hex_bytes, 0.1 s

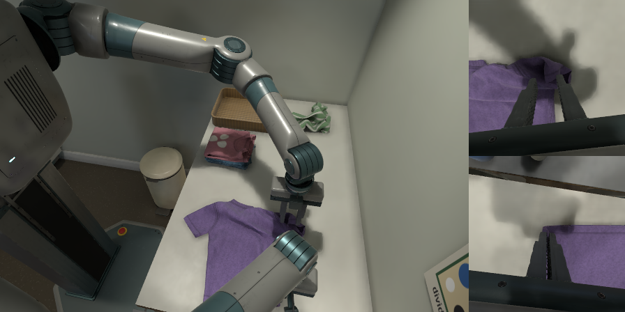R 103 744 195, 0 100 0, -98 0 20, 3. L 160 717 398, 3 100 0, 98 -3 -20, 34. Base. Camera 772, -1 74 67, 100 1 0

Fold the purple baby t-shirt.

800800800800800800FBB80E7F98557E08027FFBC0800800800
